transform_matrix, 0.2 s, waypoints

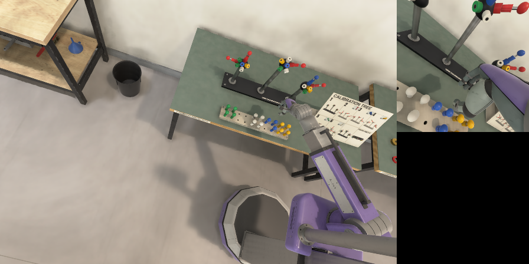R 590 364 902, -2 1 -100, 100 2 -2, 33, tips 15 24 122, 24 72 122, 6 72 122, -8 31 78, -18 32 70. Base. Camera -174 861 1960, 38 -7 -92, 31 -93 20
matrix: -0.019 1.000 -0.016 0.590 1.000 0.020 0.008 0.364 0.009 -0.016 -1.000 0.902; gripper: 0.033; thumb: 0.015 0.024 0.122; index: 0.024 0.072 0.122; middle: 0.006 0.072 0.122; ring: -0.008 0.031 0.078; little: -0.018 0.032 0.070
base: 0.000 0.000 0.000

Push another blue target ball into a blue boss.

matrix: -0.062 0.998 -0.004 0.572 0.998 0.062 0.002 0.371 0.002 -0.003 -1.000 0.864
